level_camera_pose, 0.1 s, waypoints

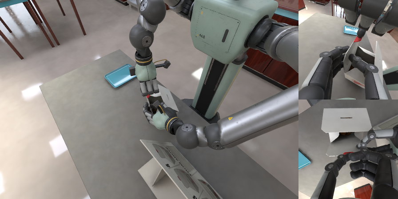R -28 481 422, 3 100 -8, 29 -9 -95, 0, tips 0 2 144, 23 11 108, 0 11 108, -23 11 108. L -15 534 371, -50 42 76, 79 -13 60, 0, tips 0 9 145, 23 -5 146, 0 -7 147, -23 -8 147. Base. Camera 1531, -3 79 62, 100 4 0
R493620356503600492529491405000t500500500i500500500m500500500r500500500 L496634343450542576579487560000t500500500i500500500m500500500r500500500 B500500500

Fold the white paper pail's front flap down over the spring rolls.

R493621356503600492527491404000 L496634343449542575578486561000t500491497i500503499m500502500r500508497 B500501500
